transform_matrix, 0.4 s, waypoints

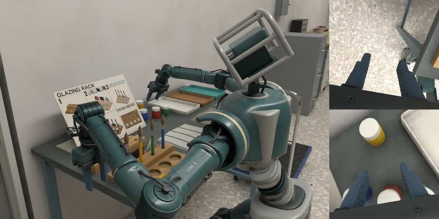R 710 -294 103, 54 -8 -84, -30 -95 -10, 51. L 289 481 136, 0 0 -100, 1 -100 0, 44. Base. Camera -287 925 614, 56 -75 -35, -80 -60 -1
right matrix: 0.785 -0.297 0.544 0.710 -0.302 -0.950 -0.083 -0.294 0.541 -0.099 -0.835 0.103; gripper: 0.051
left matrix: 1.000 0.005 -0.001 0.289 0.005 -1.000 -0.001 0.481 -0.001 0.001 -1.000 0.136; gripper: 0.044
base: 0.000 0.000 0.000

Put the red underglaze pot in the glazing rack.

right matrix: 0.716 -0.551 0.429 0.701 -0.606 -0.795 -0.010 -0.291 0.347 -0.253 -0.903 0.103
left matrix: 1.000 0.005 -0.001 0.290 0.005 -1.000 -0.001 0.481 -0.001 0.001 -1.000 0.135
